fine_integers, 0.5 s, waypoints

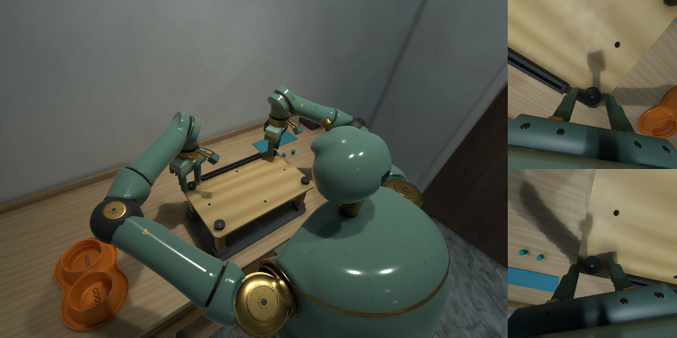R 549 -172 173, 0 0 -100, -46 89 0, 50. L 548 172 173, 0 0 -100, -37 93 0, 50. Base. Camera -14 386 772, 57 -48 -67, -58 -81 8
54926,-17174,17334,-7370,30532,5,5045,54801,17161,17339,5970,-30841,-50,5048,0,0,0

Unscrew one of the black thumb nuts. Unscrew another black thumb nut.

54859,-17129,16368,-7372,30510,4,1045,54726,17230,16382,6123,-30790,78,1047,22,-7,7
